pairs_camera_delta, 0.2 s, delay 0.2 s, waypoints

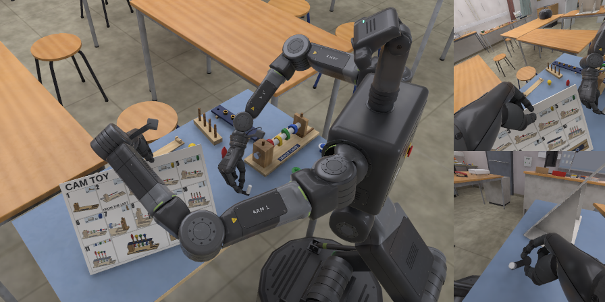R 42 124 1384, 30 89 34, -76 44 -49, 0, tips 11 37 122, 30 58 124, 7 45 63, -10 42 56, -22 41 51. L -218 15 1152, 36 57 74, 32 67 -67, 0, tips 15 -38 125, 16 -56 125, 6 -44 75, -10 -40 66, -21 -39 60. Base. Camera 1878, 0 -70 -72

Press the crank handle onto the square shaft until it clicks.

R: position x=+44 y=-73 z=+40 rotation rx=-0.3 ry=-17.4 rz=+1.9 thumb thumb_x=+9 thumb_y=+33 thumb_z=-18 index index_x=-9 index_y=-30 index_z=-17 middle middle_x=+0 middle_y=+0 middle_z=+0 ring ring_x=+0 ring_y=+2 ring_z=-1 little little_x=+0 little_y=+0 little_z=+0 | L: position x=+91 y=+22 z=+30 rotation rx=-0.4 ry=+1.3 rz=-10.2 grip=+1 thumb thumb_x=+0 thumb_y=+0 thumb_z=+0 index index_x=+0 index_y=+1 index_z=+0 middle middle_x=+0 middle_y=+0 middle_z=+0 ring ring_x=+0 ring_y=+0 ring_z=+0 little little_x=+0 little_y=+0 little_z=+0 | base forward=+0 left=+0 turn_left=+0.0
